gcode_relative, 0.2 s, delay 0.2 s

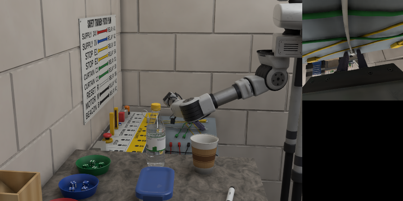R 547 -245 16, -72 -17 -67, 23 -97 0, 25. Base. Camera 363 1634 641, 23 -94 -25, -97 -24 0

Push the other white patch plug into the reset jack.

G91 G1 X0.0 Y0.0 Z0.0 A0.0 B0.0 C0.0 S0.0
